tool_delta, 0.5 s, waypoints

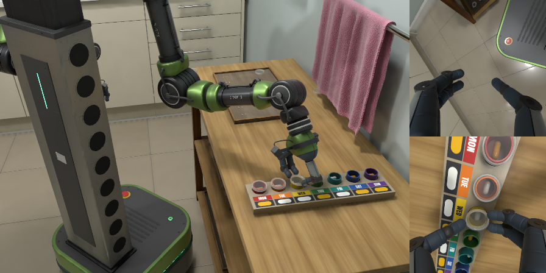R 228 687 810, 1 100 -2, -47 2 88, 33, tips 0 -27 130, 12 23 131, -12 23 130. L -459 795 1457, 15 94 31, -43 34 -84, 49, tips 0 34 146, 12 -33 147, -12 -33 147. Base. Camera 1482, -1 55 83, 100 3 0

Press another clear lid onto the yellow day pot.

R500500504500500500505t500497500i500503500m500503500 L500500500500500500501t500500500i500500500m500500500 B500500500
